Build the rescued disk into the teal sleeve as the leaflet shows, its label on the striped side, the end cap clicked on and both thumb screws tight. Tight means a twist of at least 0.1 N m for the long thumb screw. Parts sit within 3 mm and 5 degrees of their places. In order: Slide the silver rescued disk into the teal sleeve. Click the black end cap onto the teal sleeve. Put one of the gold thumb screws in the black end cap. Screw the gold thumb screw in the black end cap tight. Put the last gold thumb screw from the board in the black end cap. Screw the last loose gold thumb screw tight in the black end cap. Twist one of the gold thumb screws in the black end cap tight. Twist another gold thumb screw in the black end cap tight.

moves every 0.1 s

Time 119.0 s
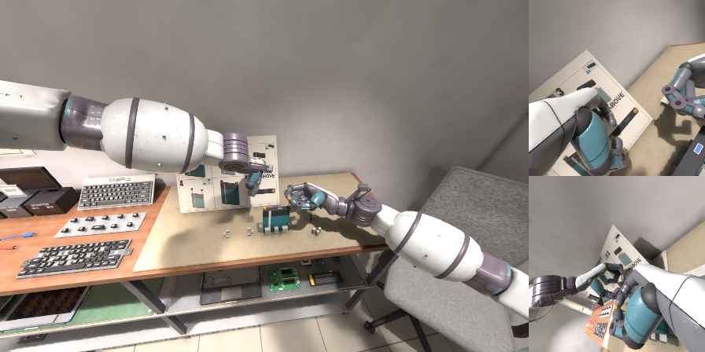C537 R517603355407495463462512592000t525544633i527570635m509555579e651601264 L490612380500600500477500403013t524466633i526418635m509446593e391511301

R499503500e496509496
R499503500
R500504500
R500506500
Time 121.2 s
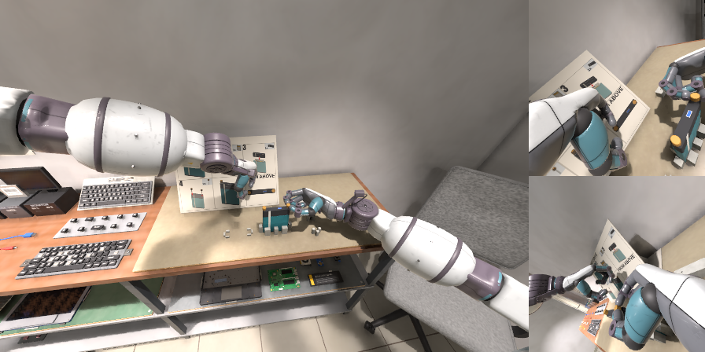C537 R517611355408502461461511591001t524542633i527571635m509555579e649604264 L480611374499600500461500408013t524466633i526418635m509446593e380509293

R499495502514489476500i500501500e516447538 L453494471499522499500e460485459
R499497502517486473500t500495500i499506500m500500501e511450541 L465496478499517499500e471490469
R502496503520483470500t500492500i499510500m500499506e502465538 L478498487499512500500e483495480
R500496502521483470500i499508500m500500507e491486532 L491500494499506500500e493497491
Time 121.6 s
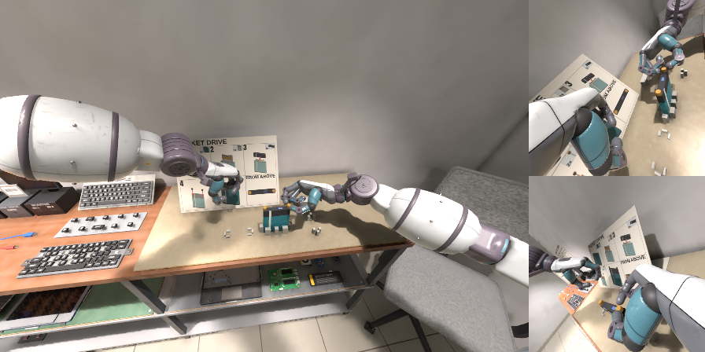C537 R518611356421536451450508586006t525539633i527575635m509555580e652590278 L466609365500600501441500419013t524466633i526418635m509446593e368505280

R500497502522484472500t499498500m500500507e489487532 L497501498
R499496502523484473500i499500501m500500507
R499496501525484474500t500501501m500499506
R497497499526484476500
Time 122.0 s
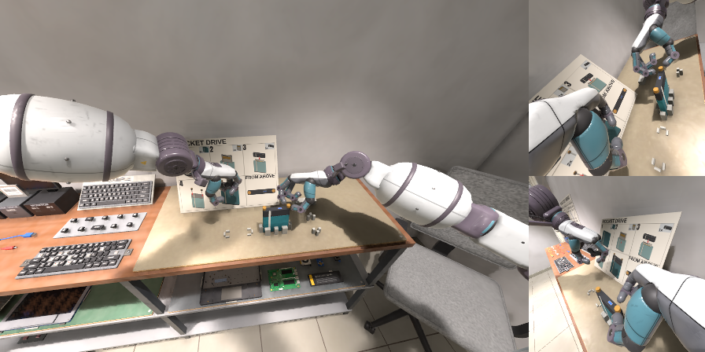C537 R519612356458580457432504574012t524535633i526581636m509554591e648585289 L465609364500600500439500421013t524466633i526418635m509446593e367505279

R497497498527485477500m500500502
R497498498527489478500
R498498498526492480500
R499498498521496485500
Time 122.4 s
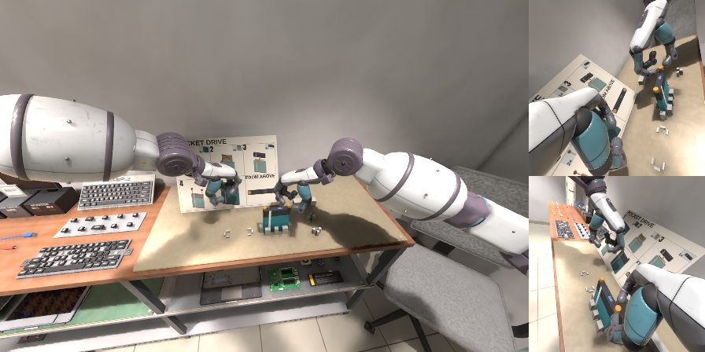C537 R519612357491599486422502563012t524535634i526581636m509554593e644583296 L465609364500600500439500421013t524466633i526418635m509446593e367505279

R499499498515498490500
hold
hold
R500500501500500500500
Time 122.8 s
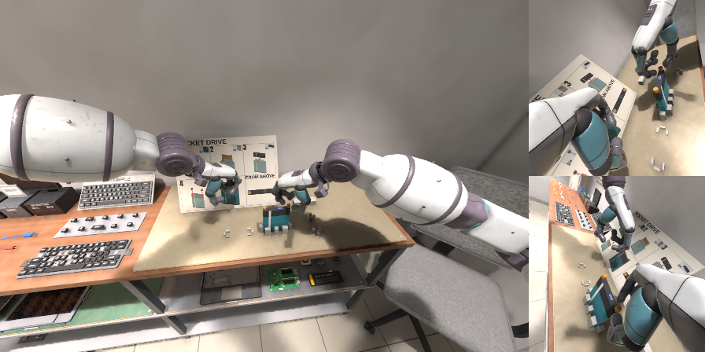C537 R519612357500600500421500561012t524535634i526581636m509554593e643583298 L465609364500600500439500421013t524466633i526418635m509446593e367505279

R500500500
hold
R500500499500493500500t500503500i501497500
R499500500500482500500t500501499i501498499
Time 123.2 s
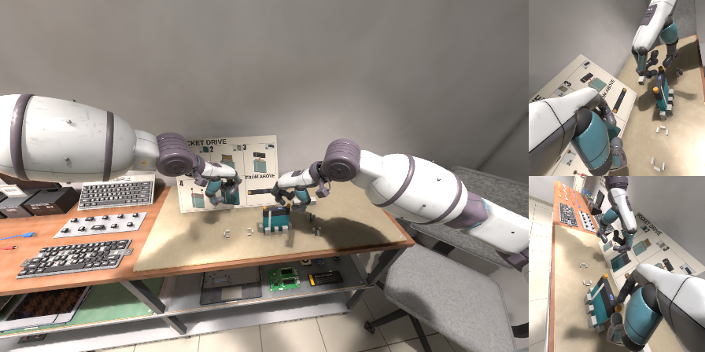C537 R519612357500600500417500556010t524537634i526579636m509554593e643583298 L465609364500600500439500421013t524466633i526418635m509446593e367505279

R499500501500470500500t500504498i501495498m500500498
R498500501500461500500t500501500i500499500m499500500
R498500500500457500500t500501500i500498500
R498500500499453500500t500498501i500501501m500500501
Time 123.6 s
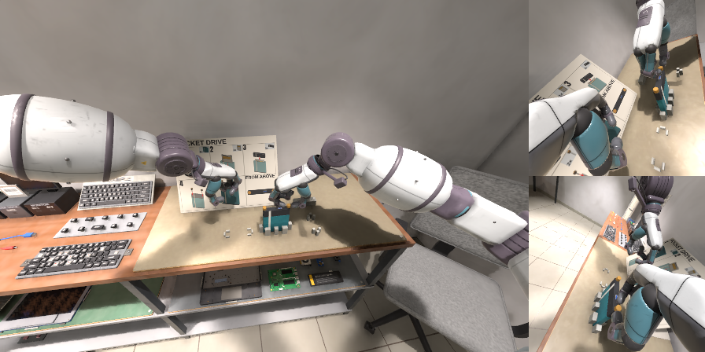C537 R519612356500600501400500506007t525538633i527577635m508554592e640583301 L465609364500600500439500421013t524466633i526418635m509446593e367505279

R498501499499448500500t499500500
R497500499499444500500t500501500
R497500499499441499500
R498500498499438498500
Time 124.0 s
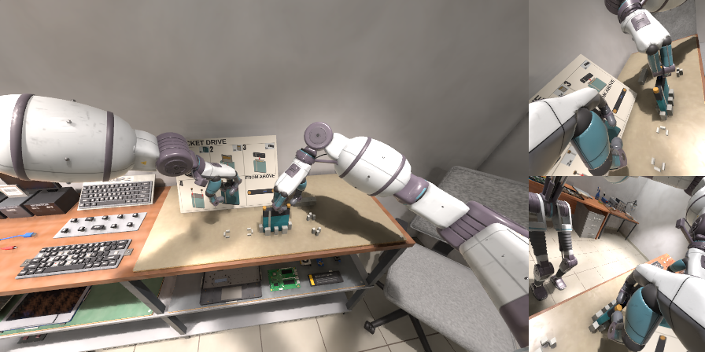C537 R518612356499600501425500434007t524539633i527577635m509554592e625588313 L465609364500600500439500421013t524466633i526418635m509446593e367505279

R498500498499437498500e445500540
R499499498499441498500
R499499498500451498500e469475530
R499500498500459497500e485453528
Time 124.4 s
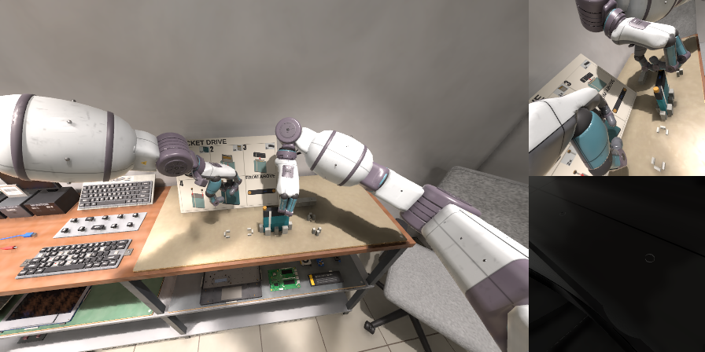C537 R518612355498600501492500400007t524539633i527577635m509554592e608586326 L465609364500600500439500421013t524466633i526418635m509446593e368505279

R501499499500463498500e493438526
R502499498500464498500e491438523
R502499499500464499500e489440520
R501499499500463499500e486444517
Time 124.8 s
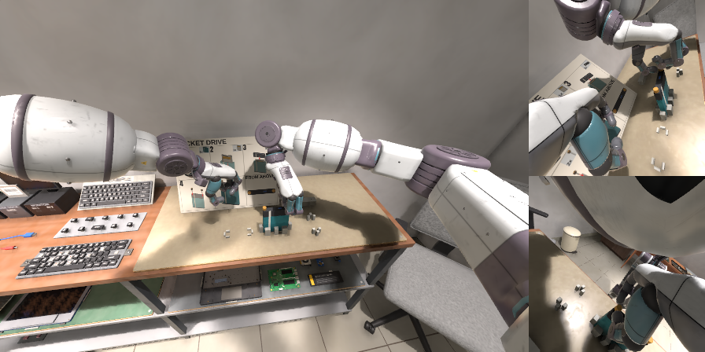C537 R519612355500600500542500409007t524539633i527577635m509554592e605561336 L465609364500600500439500421013t524466633i526418635m509446593e367505279

R500500499500457500500e484445514
R501499499500450500500e481445512
R501499498500450499500e484448508
R501499498501458499500e487450504
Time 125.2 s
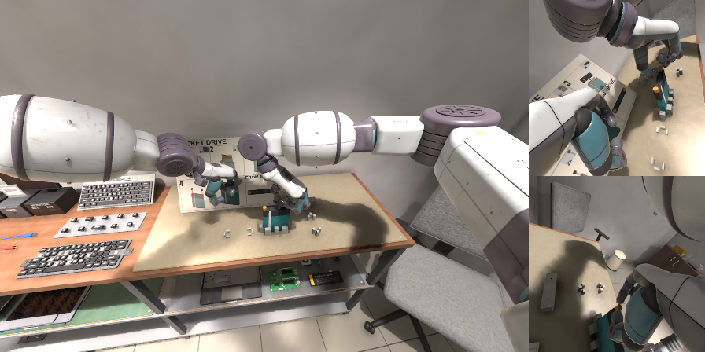C537 R519612355500600500589500454007t524539633i527577635m509554592e598540341 L465609364500600500439500421013t524466633i526418635m509446593e368505279

R501499499501470500500t500503500i500497500e490456501
R501500500500485500500t500505500i500495500e493470500
Ri500495500
Rt500499500i500499500
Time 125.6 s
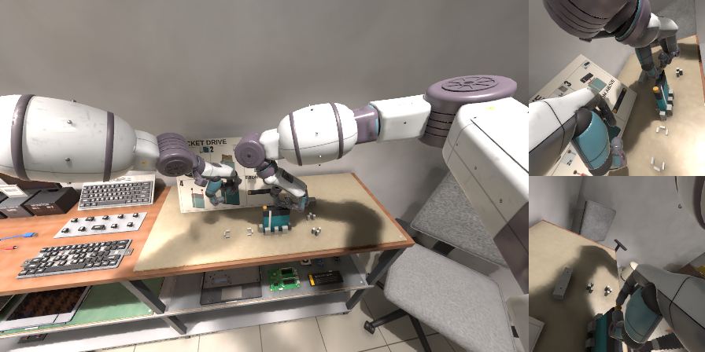C537 R519612355500600500596500472001t524542633i527573636m509554592e595527341 L465609364500600500439500421013t524466633i526418635m509446593e367505279

Rt500500499i500499499m500500499
Rt501504497i501496497m500500496
Rt501508496i501493496
Rm500500496
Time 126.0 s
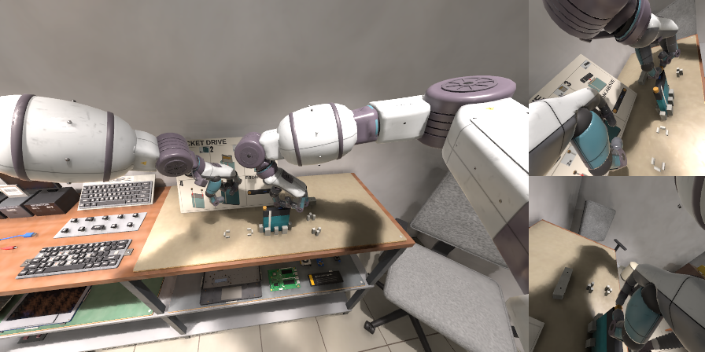C537 R519612355500600500596500472000t524543632i527571634m509554589e595527341 L465609364500600500439500421013t524466633i526418635m509446593e367505279

R500499500500505500500t501508497i501493497m500500496
R499499500500515500500m500500496e500500500
R499499500500530500500m500500496
R498500501500544500500t501508497i501493497m500500496e508507498
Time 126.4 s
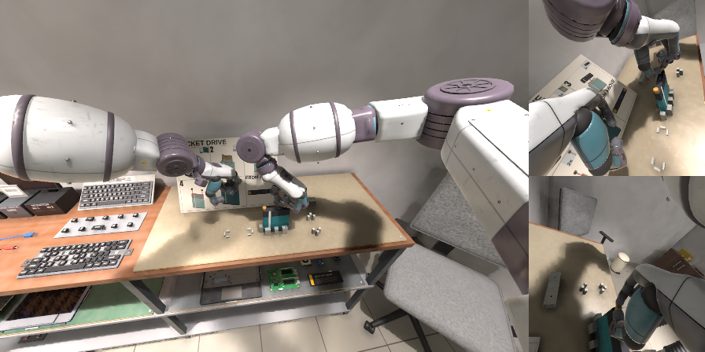C537 R519612355500600501584500446000t524543632i527571634m509554584e595528341 L465609364500600500439500421013t524466633i526418635m509446593e368505279

R499500501500554500500m500500496e515507495
R498500502500558501500
R499499502500558501500t502508497m500501497e529508488
R500500501499558501500e535506484
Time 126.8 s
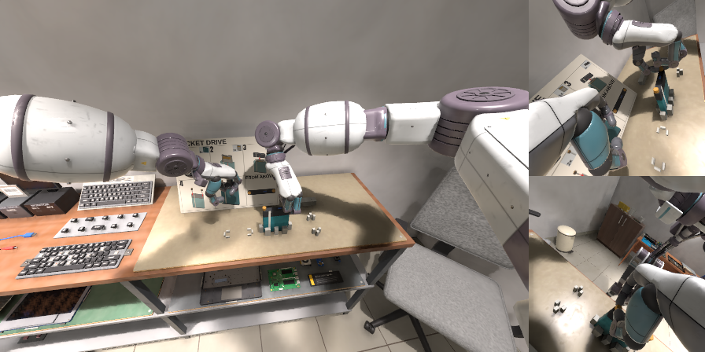C537 R518612355501600501521501402000t523544632i527571634m509555579e603531338 L465609364500600500439500421013t524466633i526418635m509446593e367505279

R500500502499558501500
R500500502500559502500e547506474
R501500502500559502500
R501500502500559502500e551501465
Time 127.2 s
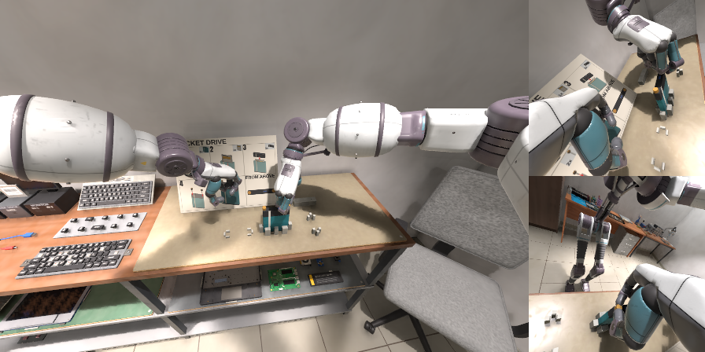C537 R518612356502600500443501418000t523544632i527571634m509556579e620532329 L465609364500600500439500421013t524466633i526418635m509446593e367505279

R501500502500557502500
R501499502501554502500e544496463
R502500501501550502500
R501499500501542502500
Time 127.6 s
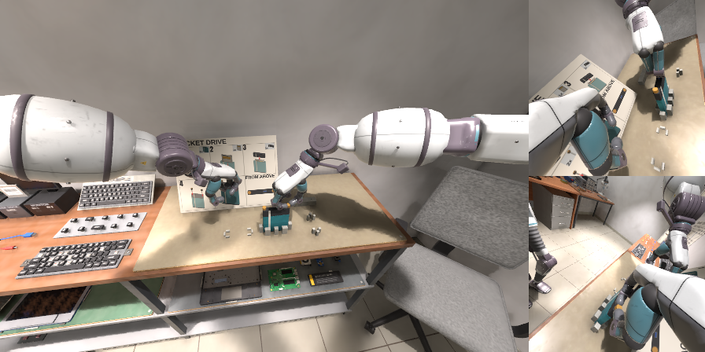C537 R518612357502600499405502470000t523544632i527571634m509556579e636531316 L465609364500600500439500421013t524466633i526418635m509446593e367505279

R500499500501529502500t502506498i501495498e519494480
R500499500501505502500t500502499i500498499
R499500500501482501500t500499500i500501500
R499502499500464500500
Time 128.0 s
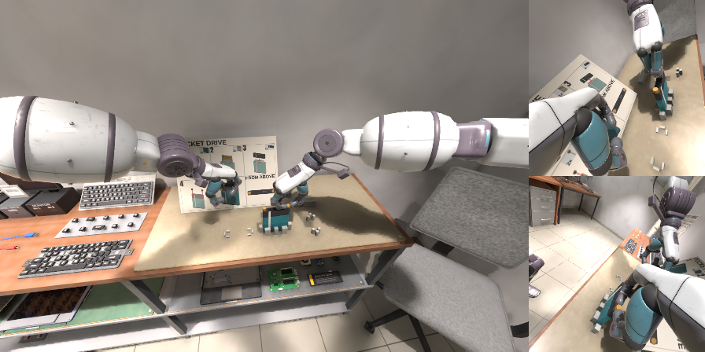C537 R518613357500600500403500476001t523542633i527572635m509556579e639531313 L464610364500600500439500421013t524466633i526418635m509446593e367505280

R498500499500454500500t500499500e470505529
R498500499500447500500i500501500
R497500498500444499500t500497500i499503500e454499537
R498499498499442499500t500497499i499504499
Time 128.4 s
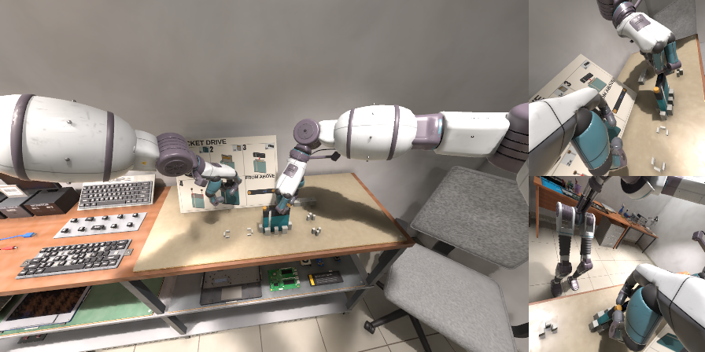C537 R518612356499600501443500418005t523540633i527574635m509556579e626533325 L465609364500600500439500421013t524466633i526418635m509446593e367505279

R499499497499441498500t500497499i500502499e448496534
R500501497500441498500t500499500i500502500m500499503e450496530
R500500498500441498500t501500501i500501501m500500507e453492525
R501500498500441498500m500500507
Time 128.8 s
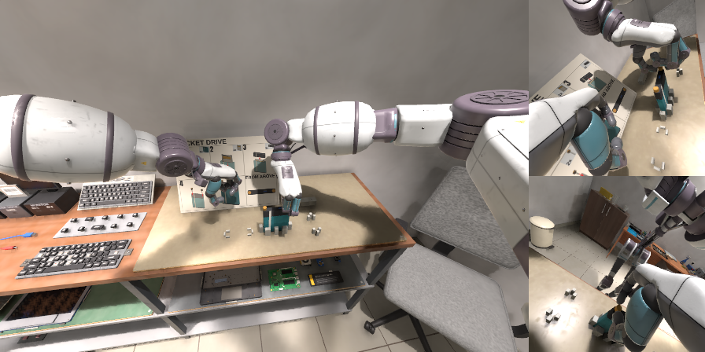C537 R518612355498600500511500401007t523538632i527577634m509555582e608532336 L465609364500600499439500421013t524466633i526418635m509446593e368505279

R500498499501441498500i500501501m500500508e463490516
R501500498501442498500m500500507e468483512
R502499499501443498500m500499505e474472507
R502498499501451498500m500500503
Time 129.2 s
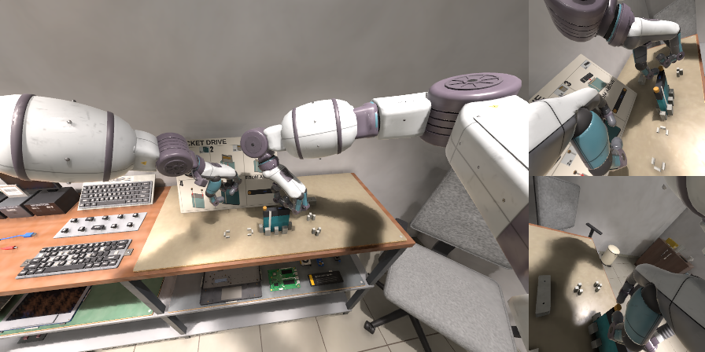C537 R519612355498600499585501447007t524538633i527578635m509554592e596526341 L465609364500600500439500421013t524466633i526418635m509446593e368505279

R502499499501462498500e491484501
R502501500501477499500
R501499501
hold
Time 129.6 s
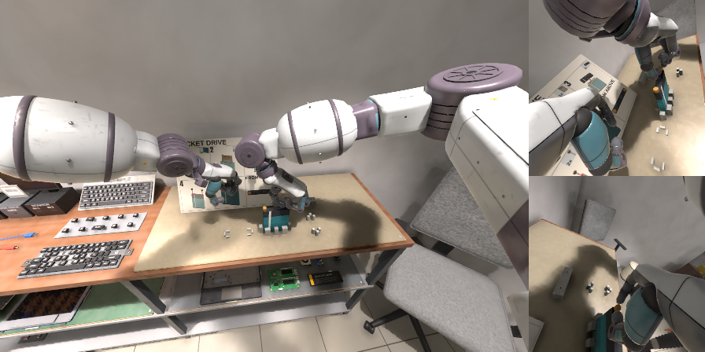C537 R519613355499600500596500472007t524538633i527578635m509555593e594523341 L465609364500600500439500421013t524466633i526418635m509446593e367505279

hold
hold
Rt500503500i500497500
Rt500505500i500495500
Ri500495500
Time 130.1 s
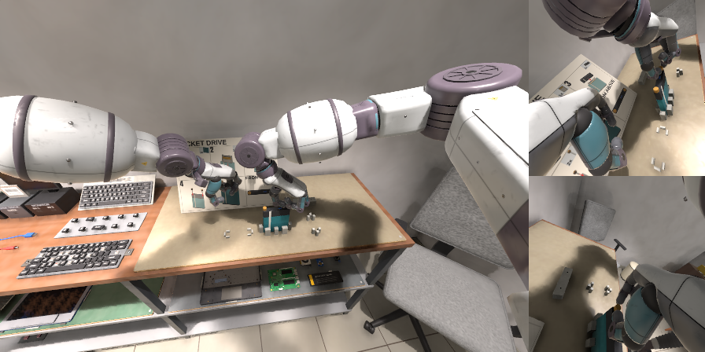C537 R519612355500600500596500472003t524541633i527575635m509555593e594522341 L465609364500600500439500421013t524466633i526418635m509446593e368505279

Rt500503500i501495500
Rt500500499i500499499
Rt501503498i501497498m500500497
Rt501506497i501494496m500499496
Rt501507497i501493496m500500496
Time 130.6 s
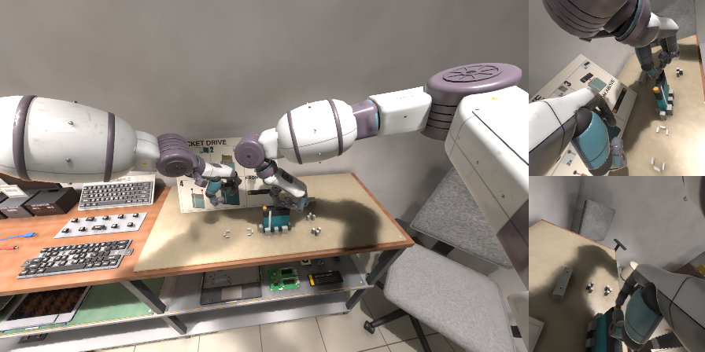C537 R519613355500600500596500472000t524543632i527571634m509554589e594522341 L465609364500600500439500421013t524466633i526418635m509446593e367505279

R500500500500504500500t501508497i501492497m500500496
R500500500500514500500m500500496
R499500500500528500500t501508497m500500496
R498500501500543500500m500500496e506506499
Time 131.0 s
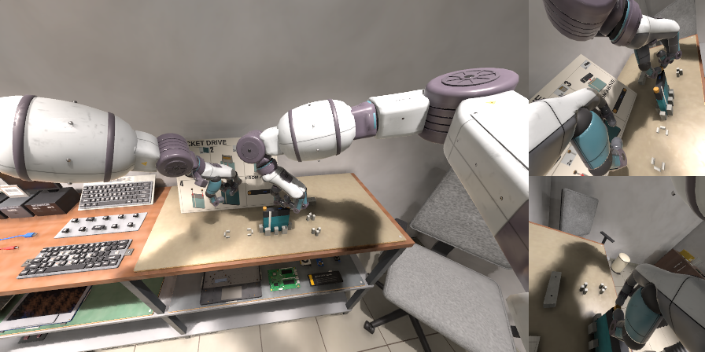C537 R519613355500600500585500448000t524543632i527571635m509555584e594524341 L465609364500600500439500421013t524466633i526418635m509446593e368505280

R498500502500553500500m500500496
R498500502500557500500e521508493
R499500502499558501500m500501497e528507489
R499500502500558501500
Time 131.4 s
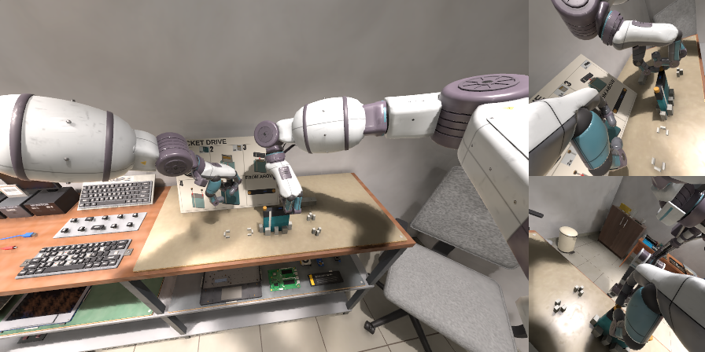C537 R518612355501600501523500403000t524543632i527571635m509555580e601526338 L465609364500600500439500421013t524466633i526418635m509446593e367505279

R500500503500558502500e542507480
R500500502500558502500
R501500502500559502500e550503470
R501500502500559502500
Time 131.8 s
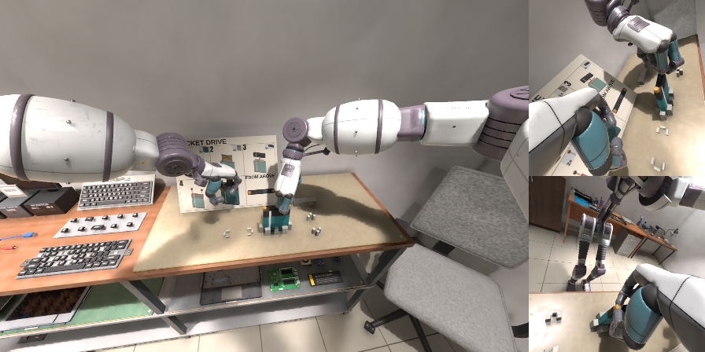C537 R518612356502600500445502417000t524543632i527571635m509556579e618528330 L465609364500600500439500421013t524466633i526418635m509446593e367505279

R501500502500557502500e550499463
R501501501500554502500
R501500501501551502500e539494465
R501500500501543502500
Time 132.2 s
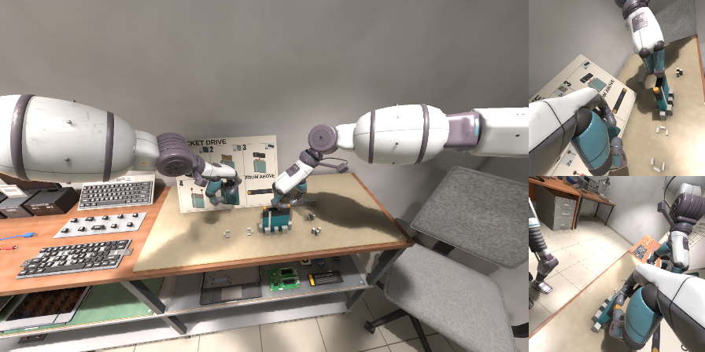C537 R518612357502600499403501476000t524543632i527570635m509556579e634527317 L465609364500600500439500421013t524466633i526418635m509446593e367505279

R500499500501531502500t502506498i501495498m500500499
R499500500501507502500t500502499i500498499m500500499
R499500500501484501500t500499500i500500499m500500501e494504507
R499501500501465500500m500500501
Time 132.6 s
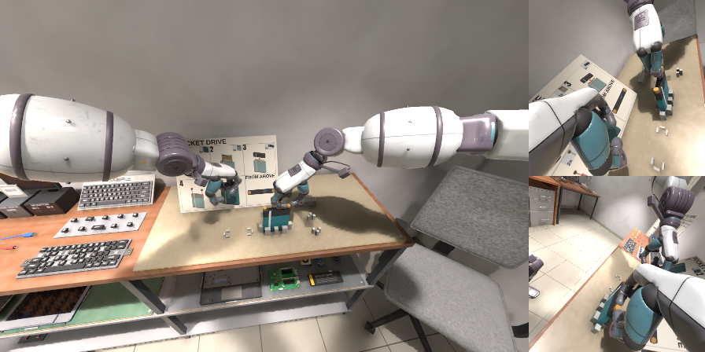C537 R518611356500600500403500478001t523542633i527572635m509556579e638527313 L465608364500600500439500421013t524466633i526418635m509446593e367505279

R498501499500455500500t500499500i500501500e472504527
R497501498500448500500
R497500498500444499500t500497500i500503500e454501537
R498502497499442499500t500496499i499504499e449499537
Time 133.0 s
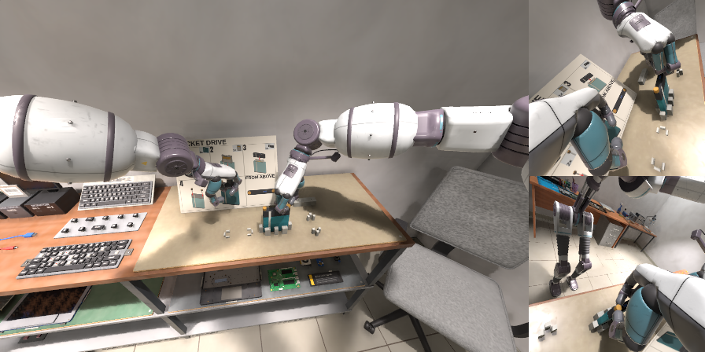C537 R518612356499600501442500419004t523540633i527574635m509556580e625529325 L465609364500600499439500421013t524466633i526418635m509446593e367505279

R499500498499441498500t500497500i499503500
R499498499500441498500m500500502e450494529
R500500498500441498500t501501501i500501501m500499507e452493525
R500500498500441498500i500501500m500498509e457491520
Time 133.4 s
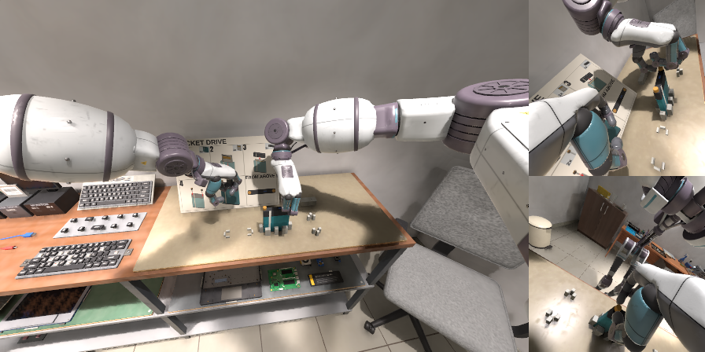C537 R518612355498600500519500402007t524538633i526577635m509555584e607528336 L465609364500600500439500421013t524466633i526418635m509446593e368505279

R501500498501441498500i500501500m500499509e464490515
R501500498501441498500
R502500498501442498500m500501503e478488507
R501499499501450498500m500501502
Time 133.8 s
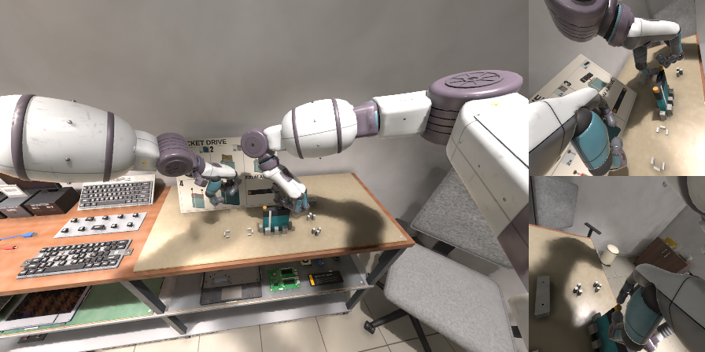C537 R519612355498600499579501438006t524539633i526577635m509554591e596525340 L465609364500600500439500421013t524466633i526418635m509446593e368505279

R501498500501461498500
R501500499501476499500t500504500i500496500
R501500500501489499500t500505500i501495500
Ri501495500
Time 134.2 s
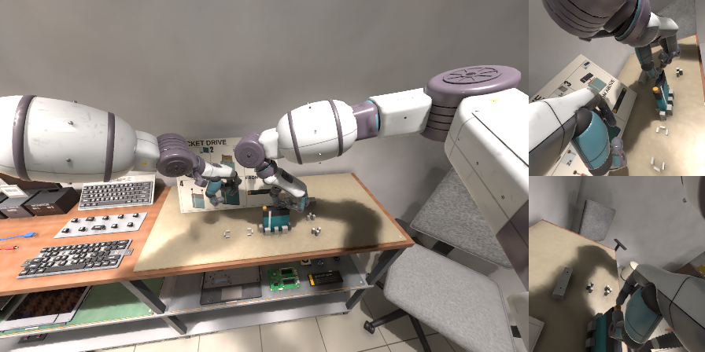C537 R519612355500600500596500472001t524542633i527573635m509555593e594523341 L465609364500600500439500421013t524466633i526418635m509446593e367505279

Rt500499500i500500499
Rt500501499i500499499m500500499
Rt501504498i501496498m500499496
Rt501507497i501493497
Rm500500496
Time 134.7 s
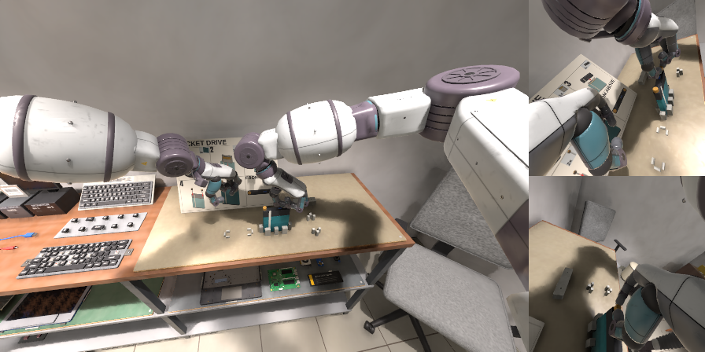C537 R519613355500600500596500472000t524543633i527572634m509554589e594523341 L465609364500600500439500421013t524466633i526418635m509446593e367505279

R500500500500508500500t501508497i501493497m500500496
R500500500500519500500m500500496e501501500
R499500501500535501500m500500496
R498500501500548501500i501493497m500500496e511507497
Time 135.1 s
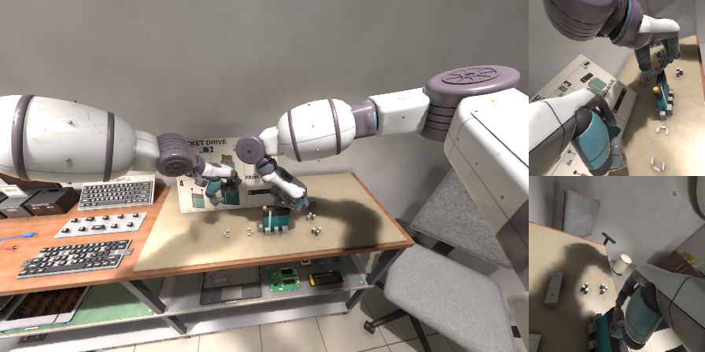C537 R519612355500600501586500449000t524544633i527571634m509554584e594524341 L465609364500600500439500421013t524466633i526418635m509446593e368505279

R498500502500556501500m500500496
R498499502499558500500m500500496e522507492
R499500502499558501500t502508497m500501497
R499500502500558501500e538506483
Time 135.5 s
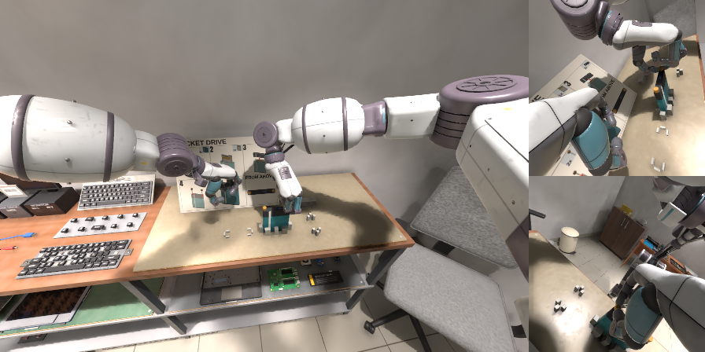C537 R518612355501600501524501403000t524544633i527571634m509555579e603527338 L465609364500600500439500421013t524466633i526418635m509446593e367505279

R500500502500558501500e544505478
R500500503500558502500
R501500503500558502500e551503468
R502500503500559502500
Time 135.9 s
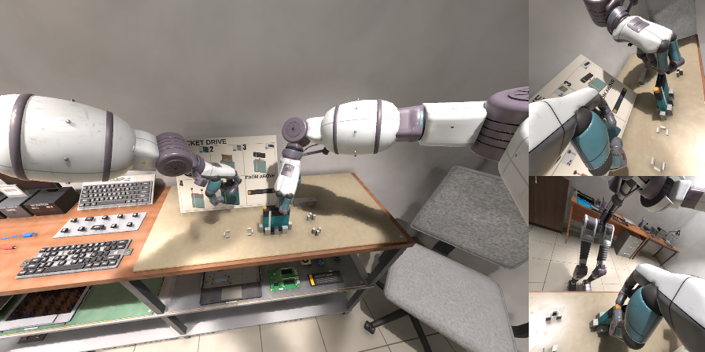C537 R518612356502600500447501415000t524544633i527571634m509555579e620529328 L465609364500600500439500421013t524466633i526418635m509446593e367505279

R501499502500557502500e548499463
R502500501501553502500e544497463
R501499500501547502500
R500499500501539502500e526492474
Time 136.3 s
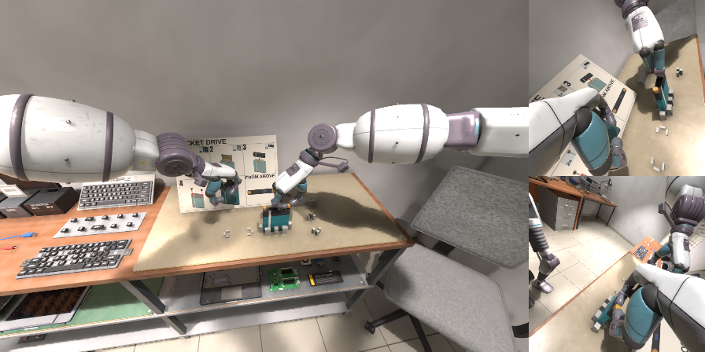C537 R518612357502600499404502474000t524544633i527571635m509555579e636527315 L465608364500600500439500421013t524466633i526418635m509446593e367505279

R500500500501522502500t501505498i501496498
R499500500501498501500t500501500i500499500
R499500500501476500500t500499500i500501500
R498501500501461500500e477506523
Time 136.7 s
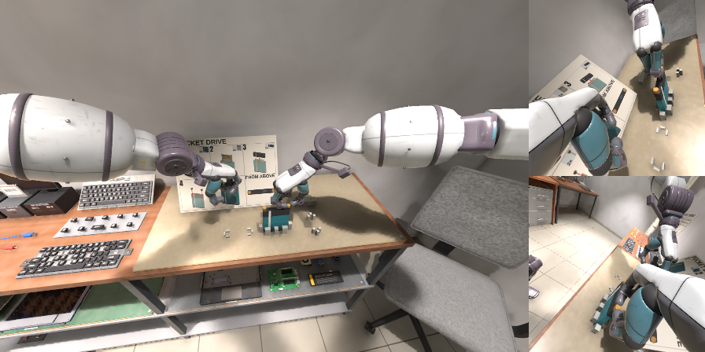C537 R518611356501600500402501479001t524542633i527572635m509555579e637527314 L465608364500600500439500421013t524466633i526418635m509446593e367505279

R498501500500452500500t500499499i500501499
R497500499499446500500e459503535
R498501497499442499500t500496500i499503500e451502538
R498500498500441499500i499504500e450498535
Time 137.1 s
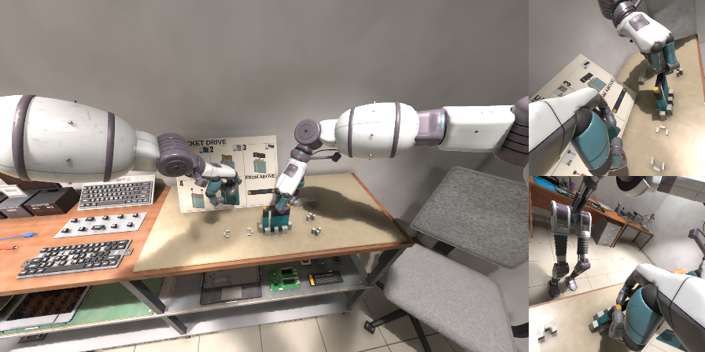C537 R518612356499600501440500420004t524540633i527574634m509555579e623529326 L465609364500600500439500421013t524466633i526418635m509446593e367505279

R498500498500441499500i500502500e449497532
R499498498500441498500t501500500i500501500m500499506e451493527
R500499497500441498500m500500507e454493523
R501500498500441498500i500501500m500500507e460492518
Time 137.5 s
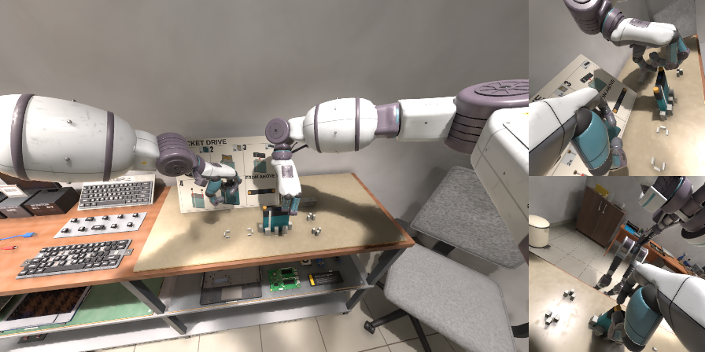C537 R518612355498600501517501401006t524539633i527577635m509554584e606528337 L465609364500600500439500421013t524466633i526418635m509446593e368505279

R501501498500441498500i500501501m500500507e466491514
R501500499501441498500m500500506
R501500499501444498500m500500505e481489506
R502499499501454498500
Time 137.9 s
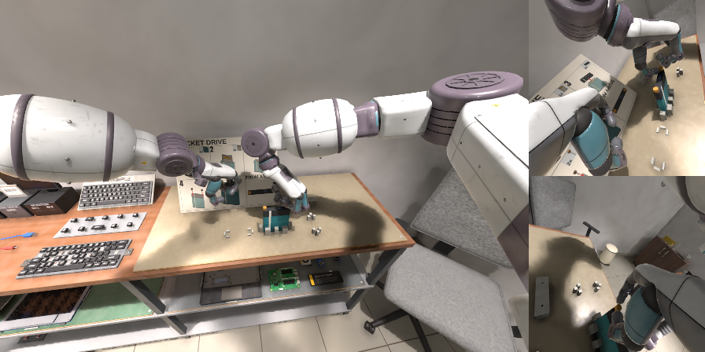C537 R519613355498600499583501444007t525539633i527578636m509555592e596525341 L465609364500600500439500421013t524466633i526418635m509446593e368505279

R501498499501466498500e490483501
R501500499501482499500
R500500500501493499500
hold
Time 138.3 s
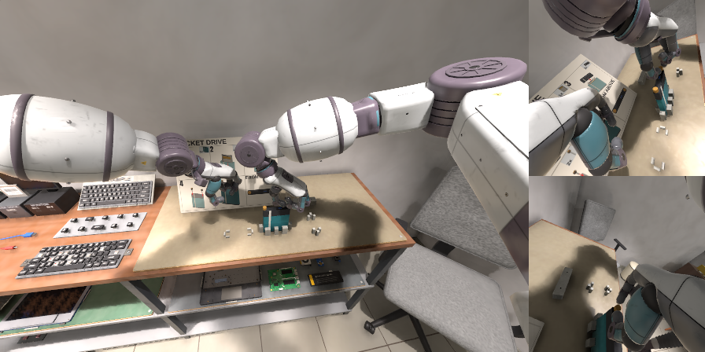C537 R519612355500600500596500472007t525539633i527578636m509555593e593520341 L465609364500600500439500421013t524466633i526418635m509446593e367505279

hold
Ri500499500
Rt499504501i500496500
Ri500495500
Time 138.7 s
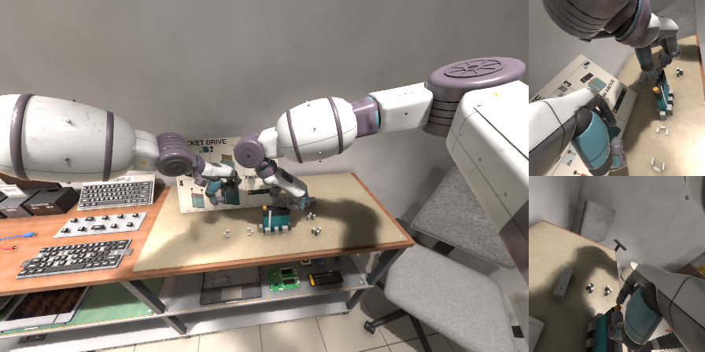C537 R519612355500600500596500472003t524541633i527575636m509555593e593520341 L465609364500600500439500421013t524466633i526418635m509446593e367505279

Rt500504500i501495500
Rt500499499i500499499
Rt501502498i501498498m500500499
Rt501505497i501495497m500499496
Rt501508497i501493497
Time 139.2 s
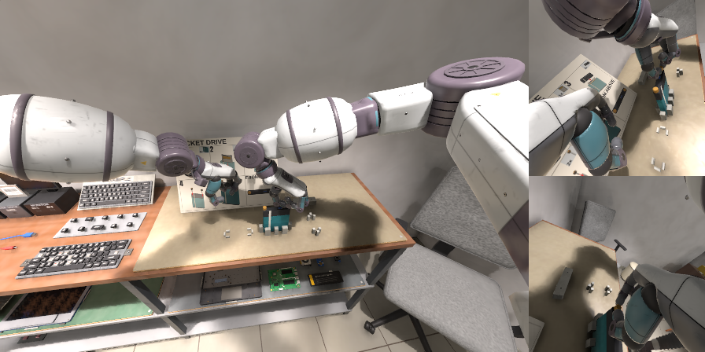C537 R519612355500600500596500472000t524543632i527572634m509554590e593520341 L465609364500600500439500421013t524466633i526418635m509446593e367505279

Rm500500496
R500499500500507500500t501508497i501493497m500500496
R500499500500518500500t501508497m500500496e501502500
R499500501500533501500i501492497m500500496
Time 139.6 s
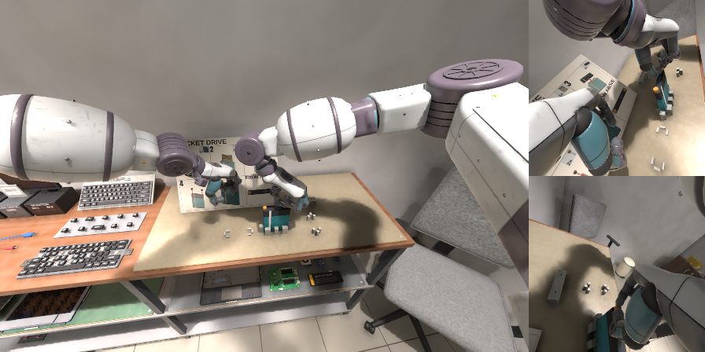C537 R519612355500600500590500457000t524543633i527571635m509554585e593521341 L465609364500600500439500421013t524466633i526418635m509446593e367505279

R498500501500547501500m500500496e508506498
R499500502500555500500
R498499502500558500500t502508497m500500496e523508492
R499500502499558501500e533508487
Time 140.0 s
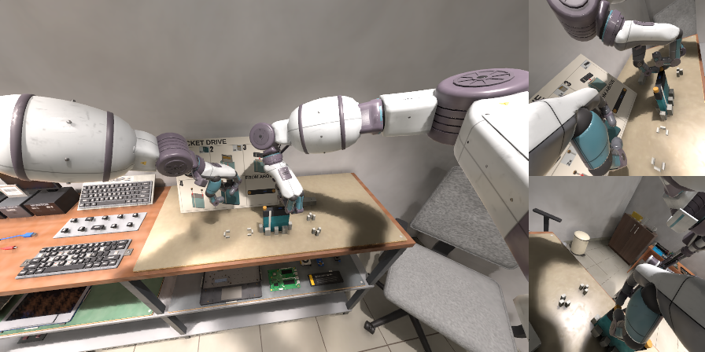C537 R518612355501600501536501407000t523543633i527571635m509554580e599524339 L465609364500600500439500421013t524466633i526418635m509446593e367505279

R499500502500558502500
R500500502500558502500m500502499e544508479
R500499503500559502500e547503474
R501500503500559502500
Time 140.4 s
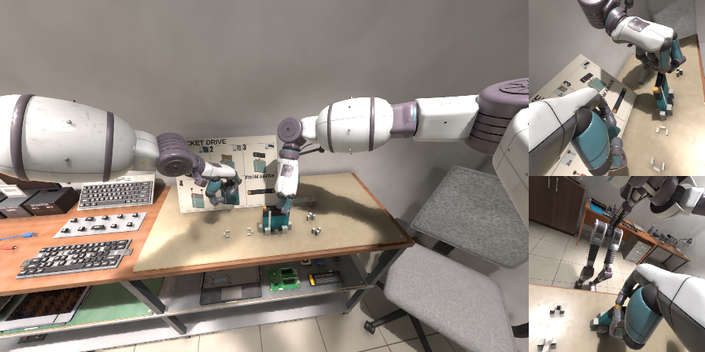C537 R518612356502600501457501410000t524543633i527571635m509556579e614526332 L465609364500600500439500421013t524466633i526418635m509446593e367505279

R501499502500559502500e551501465
R501500501500556502500
R501499501501553502500e543495464
R501500501501548502500
